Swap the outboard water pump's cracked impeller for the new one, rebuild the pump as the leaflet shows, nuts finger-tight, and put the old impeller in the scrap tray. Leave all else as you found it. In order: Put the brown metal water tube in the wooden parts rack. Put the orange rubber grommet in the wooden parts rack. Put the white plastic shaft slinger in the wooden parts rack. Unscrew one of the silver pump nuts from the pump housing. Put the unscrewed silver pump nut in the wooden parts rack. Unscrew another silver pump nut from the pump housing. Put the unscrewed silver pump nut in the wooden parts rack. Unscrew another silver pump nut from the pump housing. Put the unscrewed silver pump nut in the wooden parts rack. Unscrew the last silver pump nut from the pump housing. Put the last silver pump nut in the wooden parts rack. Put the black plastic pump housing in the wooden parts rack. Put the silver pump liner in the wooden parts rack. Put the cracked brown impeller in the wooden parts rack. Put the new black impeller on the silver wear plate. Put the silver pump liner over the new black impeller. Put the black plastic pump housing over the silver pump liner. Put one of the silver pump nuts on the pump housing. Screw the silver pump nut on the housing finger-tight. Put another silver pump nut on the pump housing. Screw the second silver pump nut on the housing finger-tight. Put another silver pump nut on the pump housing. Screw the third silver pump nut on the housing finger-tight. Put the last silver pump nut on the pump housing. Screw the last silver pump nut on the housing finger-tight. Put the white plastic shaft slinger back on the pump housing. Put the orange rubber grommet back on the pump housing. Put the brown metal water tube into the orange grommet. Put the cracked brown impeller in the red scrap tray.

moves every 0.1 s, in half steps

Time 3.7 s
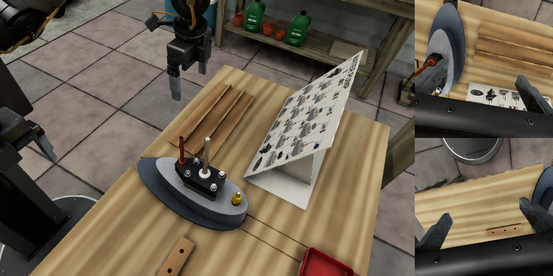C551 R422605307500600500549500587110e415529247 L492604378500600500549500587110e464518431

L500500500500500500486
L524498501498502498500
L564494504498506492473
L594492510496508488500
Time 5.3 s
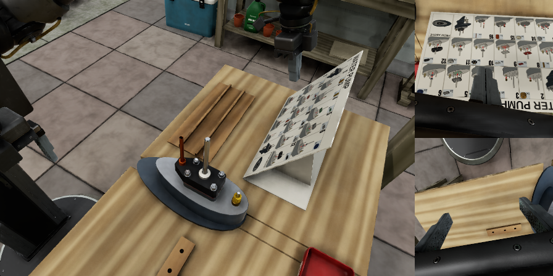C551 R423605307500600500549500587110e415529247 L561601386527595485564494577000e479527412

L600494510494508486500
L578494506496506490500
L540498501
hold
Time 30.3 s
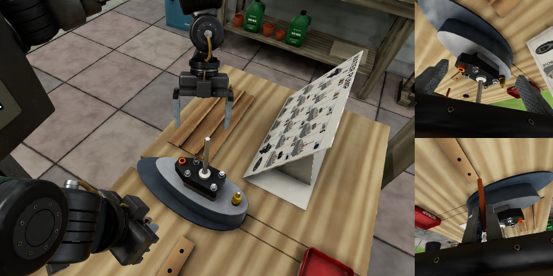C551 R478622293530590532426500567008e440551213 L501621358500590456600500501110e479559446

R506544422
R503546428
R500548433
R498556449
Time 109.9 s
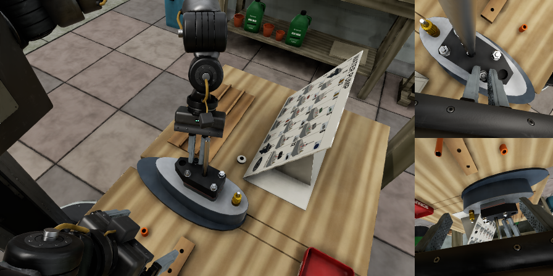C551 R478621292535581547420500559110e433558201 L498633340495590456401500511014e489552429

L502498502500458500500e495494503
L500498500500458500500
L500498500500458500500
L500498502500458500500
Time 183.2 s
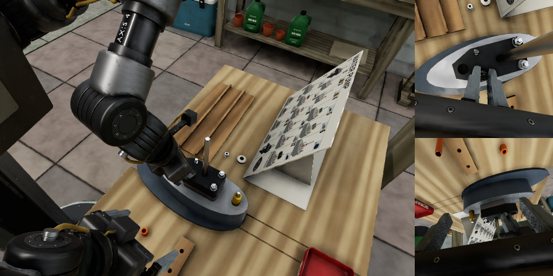C551 R478621292535581547420500559110e433558201 L494633334536590525557500418012e486528356

L500502502500458500500
L500502500500458500500
L500502500500458500500e491496482
L500502500500458498500e483488477
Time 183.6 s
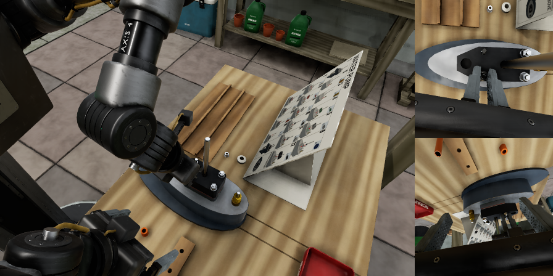C551 R478621292535581547420500559110e433558201 L494633334526590535579501439012e485529353

L498502500500462498500
L500502500498476500500
hold
L500502498
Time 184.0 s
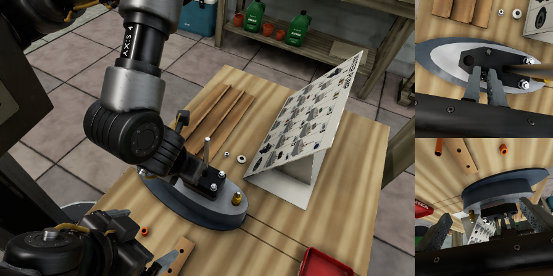C551 R478621292535581547420500559110e433558201 L494633334521590538587500451012e484528351

hold
L500502498500500500500
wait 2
L500502498500502500515
L500502498500502500510
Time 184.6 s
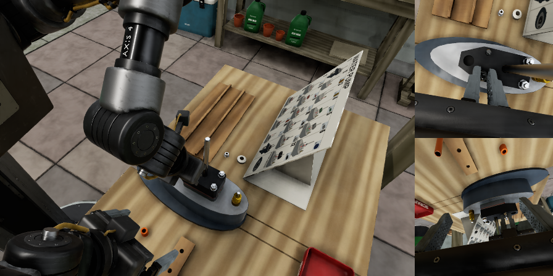C551 R478621292535581547420500559110e433558201 L494633334521590539587500451014e484528351

hold
hold
hold
hold
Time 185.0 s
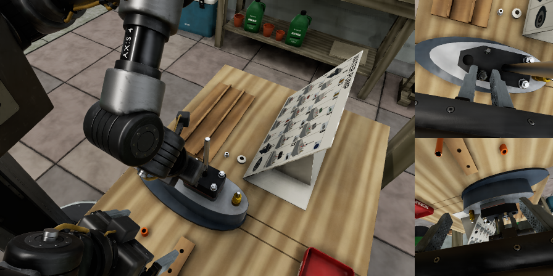C551 R478621292535581547420500559110e433558201 L494633334521590538587500451022e484529351

L500498500500508500500
L502498500500524500500
L500500500500538500500
L500500498498542500500e495486503
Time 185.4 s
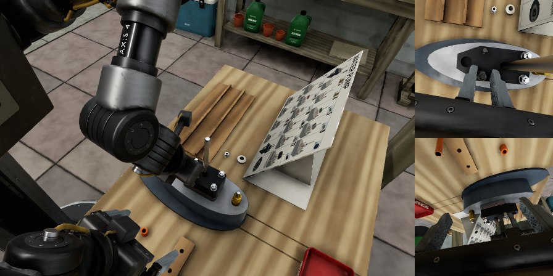C551 R478621292535581547420500559110e433558201 L494633334527590535579500439022e484527351

L500500498498542500500
L500500498500542500500
L500500500500542500500
L500500498500542500500
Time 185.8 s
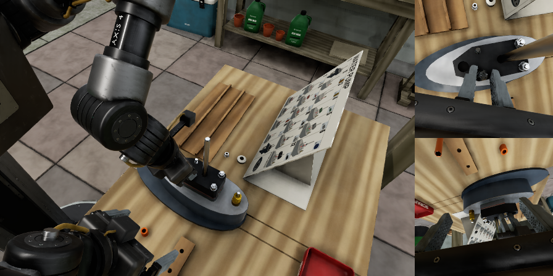C551 R478621292535581547420500559110e433558201 L494633333536590525557500418022e484525353

L500500498500542500500
L502500498500542500500
L502500500500542500500
L500500500500542500500e504494525
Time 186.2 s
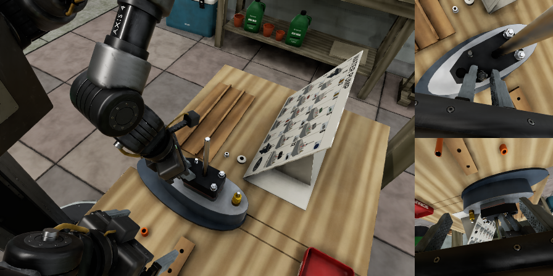C551 R478621292535581547420500559110e433558201 L494633333542590514531500405022e485524357

L498500500500542500500e513502534
L500498498500542500500e523518548
L500498498500542500500
L502500500498542500500
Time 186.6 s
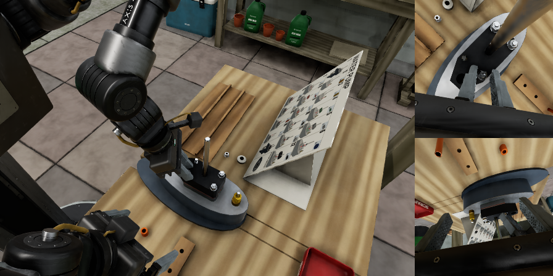C551 R478621292535581547420500559110e433558201 L494633333544590501501501400022e488526366

L502500498498542500500
L500500498500542500500
L500500498500542500500
L498500498500542500500
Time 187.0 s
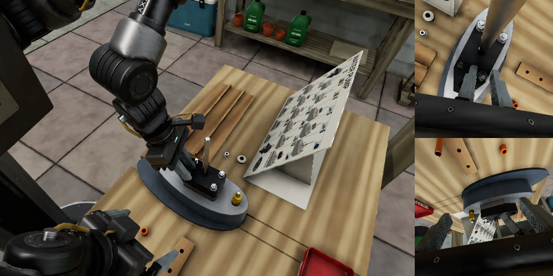C551 R478621292535581547420500559110e433558201 L494633332542590488472500404022e492529377

L498500500500542500500
L498502500500542500500
L498502498498542500500
L500500498500544500500e505524576
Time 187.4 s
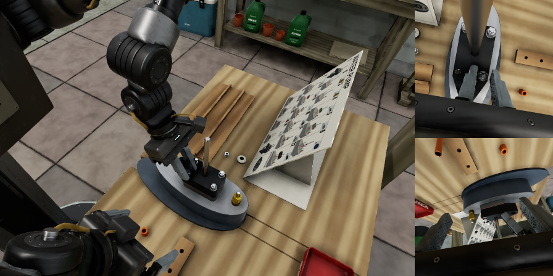C551 R478621292535581547420500559110e433558201 L494633332537590476445500416022e494534391

L500498498500544500500
L498500498500542500500
L498500500500542500500
L498500500500542500500
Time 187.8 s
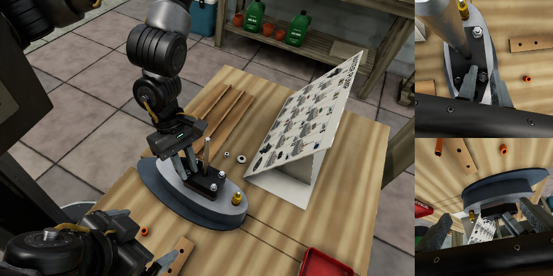C551 R478621292535581547420500559110e433558201 L494633332528590467423501437022e494539404

L498498498498534500500
hold
hold
hold
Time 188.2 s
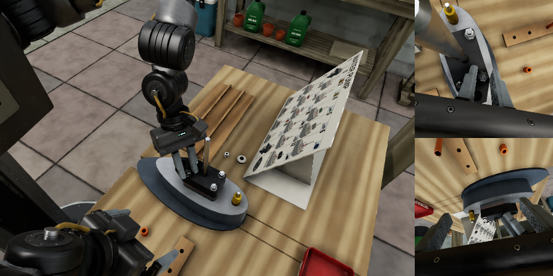C551 R478621292535581547420500559110e433558201 L494633331523590462414500449022e494542410

L500500500500500500478
hold
hold
hold
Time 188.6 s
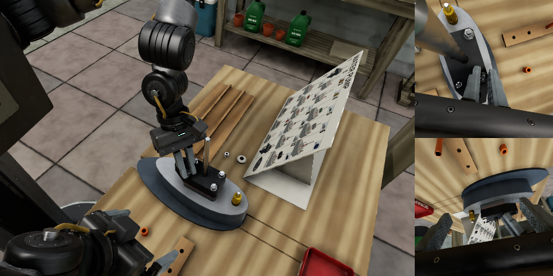C551 R478621292535581547420500559110e433558201 L494633331522590462414500449012e494542410

L500500502500498500500
L502500502500484500500
L502500502502468500500e505476456
L502500502502458500500
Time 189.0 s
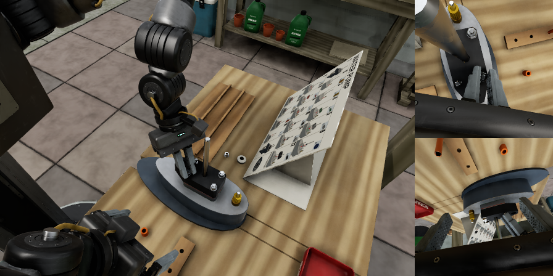C551 R478621292535581547420500559110e433558201 L494633331526590464420500440012e494540407

L502500502502456500500
L502500502500458500500
L502502502500458500500e498472431
L502500502500458500500
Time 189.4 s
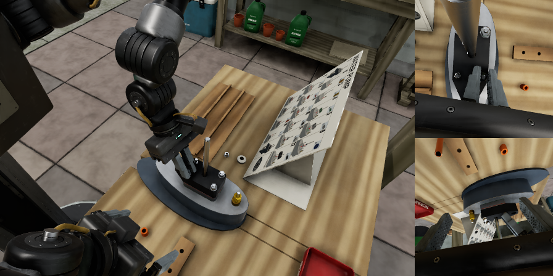C551 R478621292535581547420500559110e433558201 L494633332535590474441500419012e494535393

L502500502500458500500
L502500502500458500500
L502500502500458500500
L502500502500458500500
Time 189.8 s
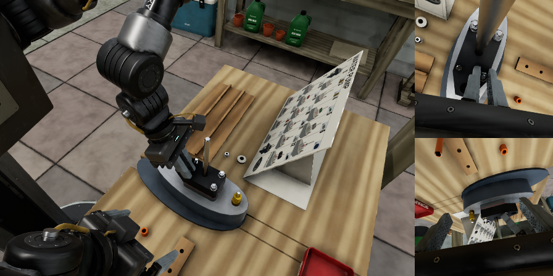C551 R478621292535581547420500559110e433558201 L494633332541590485468500405012e492530380

L500500502500458500500e484480433
L500500502500458500500
L500500502500458500500
L500500502500458500500
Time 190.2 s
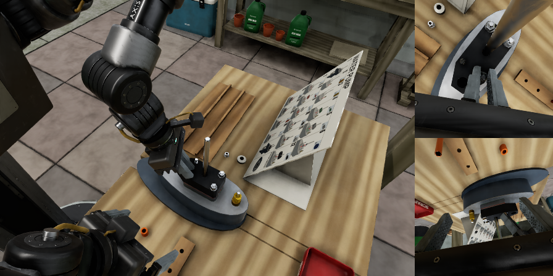C551 R478621292535581547420500559110e433558201 L495633333544590498497500400012e489527368

L498500502500458500500
L498500502500458500500
L498500502500458500500
L498500502500458500500
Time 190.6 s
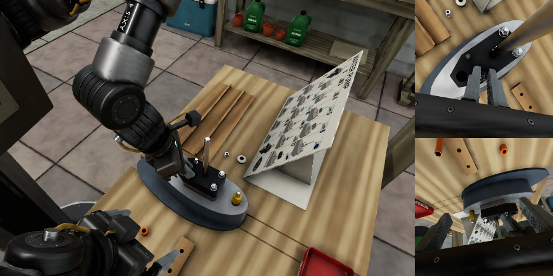C551 R478621292535581547420500559110e433558201 L494633333542590512527500404012e487527360

L498500500500458500500
L498500502500458500500
L498500502500458500500e493502479
L498500502500460500500
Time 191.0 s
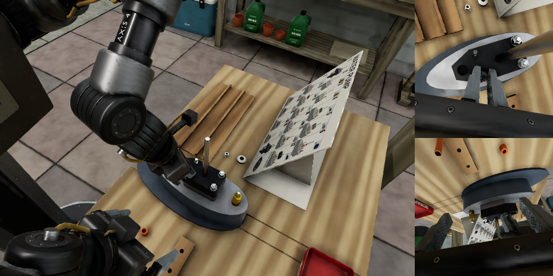C551 R478621292535581547420500559110e433558201 L494633334537590524554500416012e486528356

L498500500500458500500
L498500500500458500500
L498500500500458500500e498506490
L498500500498458500500e488492484
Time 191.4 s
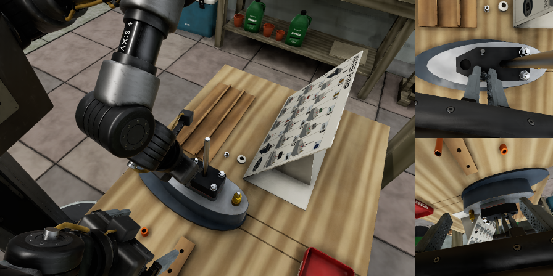C551 R478621292535581547420500559110e433558201 L494633334528590534576500435012e485529353

L498500498498462500500
L498500498500476500500
L499498496500490500500
hold
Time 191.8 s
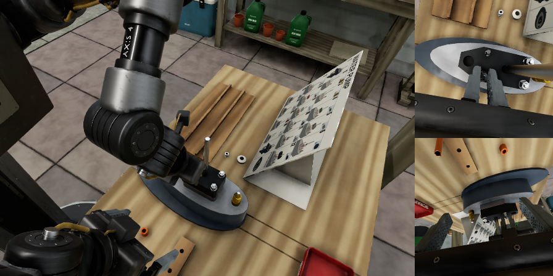C551 R478621292535581547420500559110e433558201 L494633334521590539587500451012e484528351

hold
L501500496498502500514
L501500496498502500510
hold
hold
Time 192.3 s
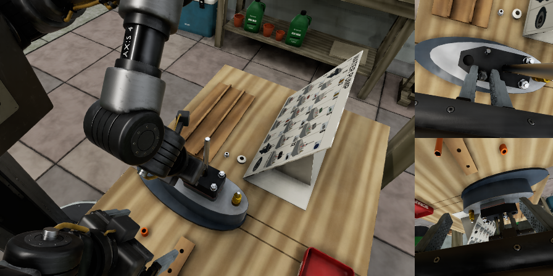C551 R478621292535581547420500559110e433558201 L494633334521590538587500451022e484528351

L500498500500504500500
L500498502500518500500
L500500502500532500500e494486501
L500500500500540500500
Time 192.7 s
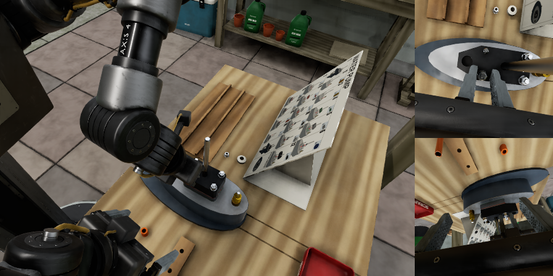C551 R478621292535581547420500559110e433558201 L494633334525590536581500441022e484527351

L502500498500542500500
L502500498500542500500
L502500500500542500500
L500500500500544500500
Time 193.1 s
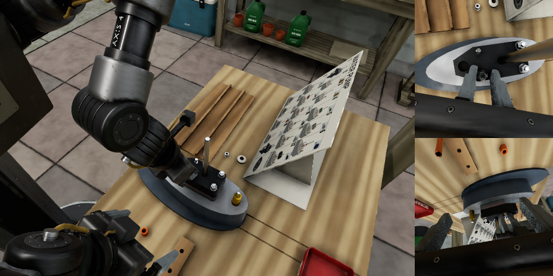C551 R478621292535581547420500559110e433558201 L494633333535590527560500420022e484525353

L498500500500542500500
L498500498500542500500
L500500498500542500500e503492519
L502500498500542500500
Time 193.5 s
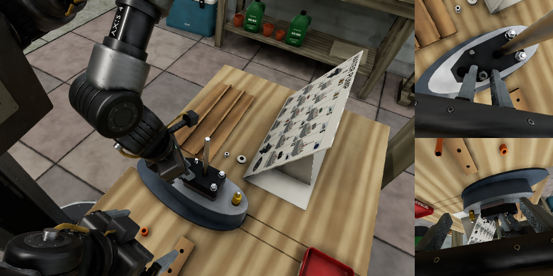C551 R478621292535581548420500559110e433558201 L494633333541590515534501406022e484524356

L502500498498542500500e517506537
L500500498498542500500e525520548
L500502500500542500500
L500502498500542500500
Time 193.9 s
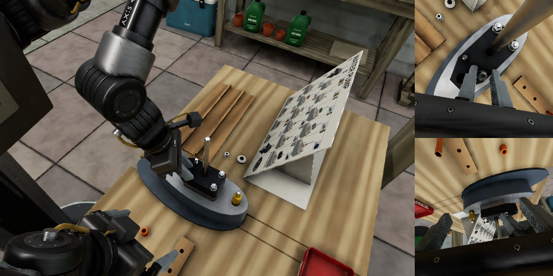C551 R478621292535581547420500559110e433558201 L494633333544590502505500400022e488526364

L501498496500542500500
L498498498500542500500
L498498500500542500500
L500500500498542500500
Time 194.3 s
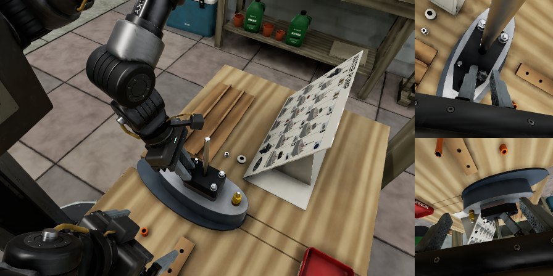C551 R478621292535581548420500559110e433558201 L494633332542590490475500403022e491528375

L500500500500542500500
L500500500500542500500
L500498500500542500500
L498500500500542500500
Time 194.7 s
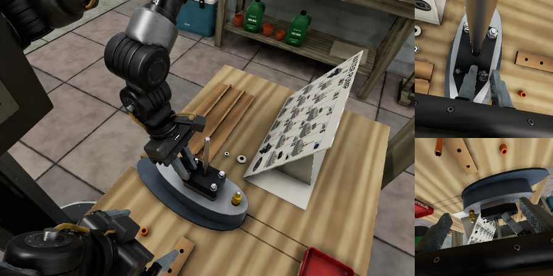C551 R478621292535581547420500559110e433558201 L494633332538590478448501415022e494533389

L496500497500542500500e503524571
L496500497498544500500
L496500497498542500500
L498500500500542500500e497524560
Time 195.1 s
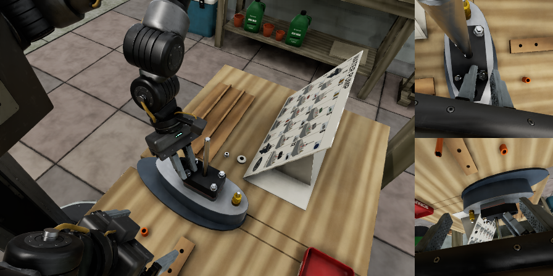C551 R478621292535581547420500559110e433558201 L493633332529590467425500434022e494538403

L500500500500540500500
L500500498500526500500
hold
L500500498500502500500
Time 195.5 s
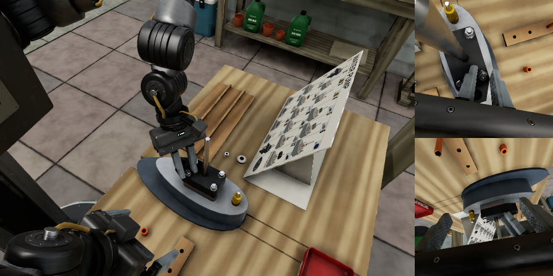C551 R478621292535581547420500559110e433558201 L494633332523590462414500449022e494541410

hold
hold
L500498502500500500478
hold
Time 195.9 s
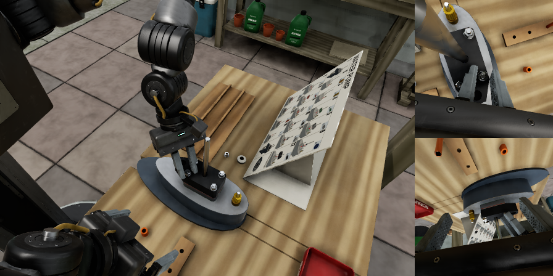C551 R478621292535581547420500559110e433558201 L494633332523590462414500449022e494541410

hold
L500500500
hold
hold
L500500500500490500500
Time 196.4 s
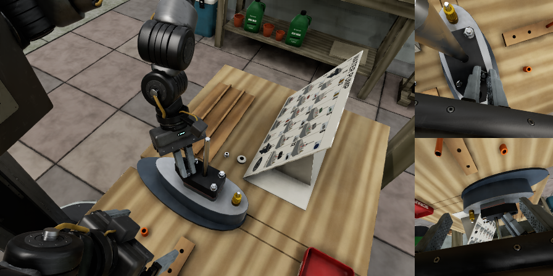C551 R478621292535581547420500559110e433558201 L493633332522590462414500449012e494541410

L500500500500476500500
L502500500500464500500
L502500500500458500500e503470440
L502500502500456500500
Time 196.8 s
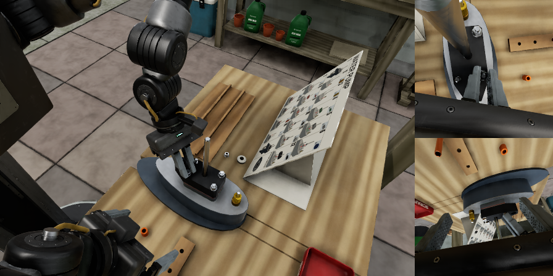C551 R478621292535581547420500559110e433558201 L494633332530590468427500432012e494538402

L502500502500458500500
L502500502500458500500
L500500502500458500500
L500500502502458500500
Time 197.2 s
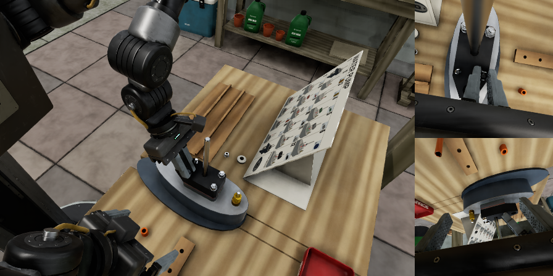C551 R478621292535581547420500559110e433558201 L494633332538590478450500413012e494532388

L500500500502458500500
L500500500500456500500
L500500502500456500500e484480433
L500500502500458500500
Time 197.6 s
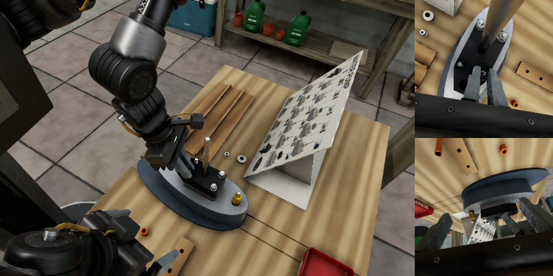C551 R478621292535581547420500559110e433558201 L494633332543590491479500402012e491528374

L500500502500458500500
L500498502500458500500
L500500502500458500500
L500500502500458500500
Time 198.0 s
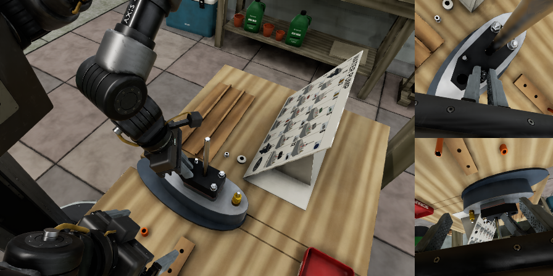C551 R478621292535581547420500559110e433558201 L494633333543590504509500400012e488527364

L500500502500458500500
L500500502500460500500e489496468
L502500502500460500500
L502500500500458500500
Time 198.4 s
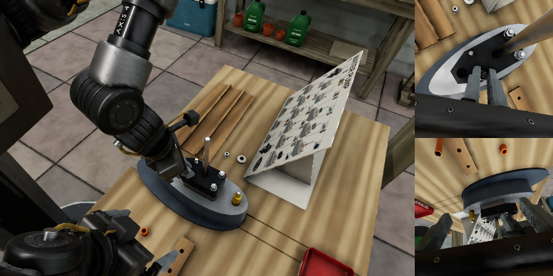C551 R478621292535581547420500559110e433558201 L494633333540590516537500407012e486526358

L502500500500458500500
L502500500500458498500
L502500500500458498500
L502500500500458498500
